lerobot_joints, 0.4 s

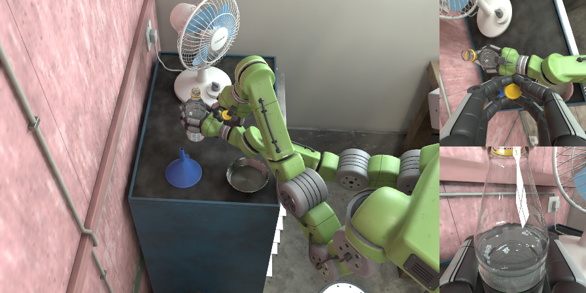R joints -30 24 36 39 117 18 -38, 792 145 115, 96 29 0, 29 -96 0, 0, tips 18 -7 143, 18 4 141, -18 5 141, -18 -5 141. L joints -7 20 90 32 107 162 139, 604 134 235, 42 -4 -91, -84 -41 -36, 0, tips 20 6 144, 18 -7 144, -18 -8 145, -18 9 145. Torso joints 687. Camera -45 747 1215, 46 -42 -78, -67 -75 1
{"right_j1.pos": -30.0, "right_j2.pos": 24.3, "right_j3.pos": 35.5, "right_j4.pos": 39.1, "right_j5.pos": 117.4, "right_j6.pos": 18.3, "right_j7.pos": -37.7, "right_grip.pos": 0, "right_thumb_x.pos": 18.3, "right_thumb_y.pos": -6.6, "right_thumb_z.pos": 142.7, "right_index_x.pos": 18.4, "right_index_y.pos": 4.0, "right_index_z.pos": 141.2, "right_middle_x.pos": -18.4, "right_middle_y.pos": 5.2, "right_middle_z.pos": 141.4, "right_ring_x.pos": -18.4, "right_ring_y.pos": -4.6, "right_ring_z.pos": 141.2, "left_j1.pos": -7.3, "left_j2.pos": 19.8, "left_j3.pos": 90.2, "left_j4.pos": 32.5, "left_j5.pos": 107.2, "left_j6.pos": 161.7, "left_j7.pos": 138.5, "left_grip.pos": 0, "left_thumb_x.pos": 19.9, "left_thumb_y.pos": 5.6, "left_thumb_z.pos": 144.2, "left_index_x.pos": 18.4, "left_index_y.pos": -6.7, "left_index_z.pos": 144.5, "left_middle_x.pos": -18.4, "left_middle_y.pos": -7.9, "left_middle_z.pos": 144.6, "left_ring_x.pos": -18.4, "left_ring_y.pos": 9.1, "left_ring_z.pos": 144.8, "t1.pos": 686.5}

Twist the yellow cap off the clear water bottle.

{"right_j1.pos": -30.2, "right_j2.pos": 50.1, "right_j3.pos": 4.2, "right_j4.pos": 38.5, "right_j5.pos": 98.5, "right_j6.pos": 16.0, "right_j7.pos": -16.8, "right_grip.pos": 0, "right_thumb_x.pos": 18.3, "right_thumb_y.pos": 24.2, "right_thumb_z.pos": 117.8, "right_index_x.pos": 18.4, "right_index_y.pos": -20.1, "right_index_z.pos": 129.0, "right_middle_x.pos": -18.4, "right_middle_y.pos": -26.9, "right_middle_z.pos": 120.3, "right_ring_x.pos": -18.4, "right_ring_y.pos": 27.6, "right_ring_z.pos": 120.0, "left_j1.pos": -4.8, "left_j2.pos": -4.9, "left_j3.pos": 96.6, "left_j4.pos": 55.4, "left_j5.pos": 111.5, "left_j6.pos": 157.3, "left_j7.pos": 134.8, "left_grip.pos": 0, "left_thumb_x.pos": 18.7, "left_thumb_y.pos": -3.1, "left_thumb_z.pos": 139.2, "left_index_x.pos": 18.4, "left_index_y.pos": 9.2, "left_index_z.pos": 136.0, "left_middle_x.pos": -18.4, "left_middle_y.pos": 9.4, "left_middle_z.pos": 135.5, "left_ring_x.pos": -18.4, "left_ring_y.pos": -8.7, "left_ring_z.pos": 135.8, "t1.pos": 686.7}
